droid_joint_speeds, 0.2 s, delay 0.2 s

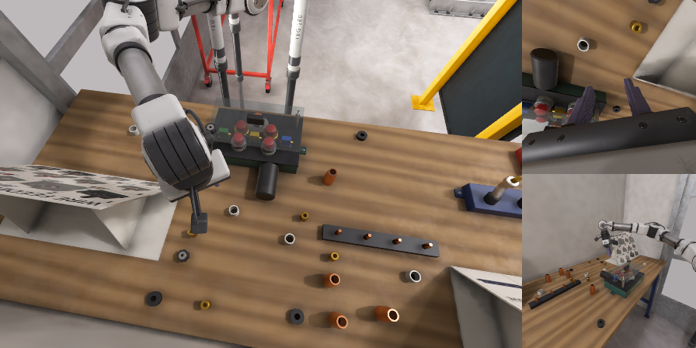R joints 34 105 -91 73 -74 107 5, 805 4 138, -20 -13 -97, 56 -83 -1, 46. Torso joints 590. Base. Camera 988 156 609, -44 -7 -90, -16 99 0

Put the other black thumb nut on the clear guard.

[-0.34, -0.10, -0.25, -0.57, -0.37, -0.11, -1.44, 0.58, -0.001, 0.000, 0.000, 0.00]
